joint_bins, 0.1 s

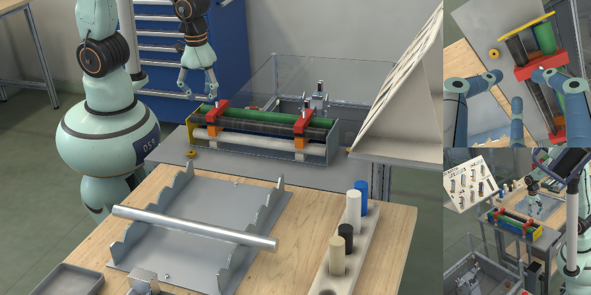R joints 5 -1 129 1 48 -41, 329 -30 1073, -1 0 -100, 82 57 -1, 44, tips 0 -30 147, 26 15 146, -26 15 146. Torso joints 312. Base. Camera 1012 -1211 1687, -41 76 -50, 90 42 -11

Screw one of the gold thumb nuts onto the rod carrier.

134 127 131 128 125 93 80 128 128 128 128 128 128 128 128 128 128 128 128 128
